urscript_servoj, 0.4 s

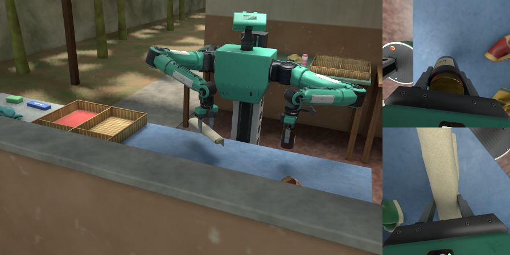R joints 105 23 -109 101 101 -75 24, 553 -46 121, 0 -1 -100, -78 62 -1, 51. L joints 79 67 -74 115 88 -97 -43, 511 360 143, 0 0 -100, 100 0 0, 64. Torso joints 555. Base. Camera 2157 549 903, -84 -35 -41, -40 92 2
servoj([1.8280, 0.3978, -1.9001, 1.7704, 1.7572, -1.3080, 0.4127]) # right
rq_move(137) # right
servoj([1.3792, 1.1755, -1.2897, 2.0027, 1.5426, -1.6949, -0.7562]) # left
rq_move(108) # left
set_torso([0.555])
set_base([0.000, 0.000, 0.0000])

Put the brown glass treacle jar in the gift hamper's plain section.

servoj([1.8589, 0.4211, -1.9083, 1.7837, 1.7799, -1.3130, 0.6087]) # right
rq_move(142) # right
servoj([1.3981, 1.1094, -1.2871, 2.0065, 1.5507, -1.7179, -0.6862]) # left
rq_move(126) # left
set_torso([0.554])
set_base([0.000, 0.000, -0.0003])
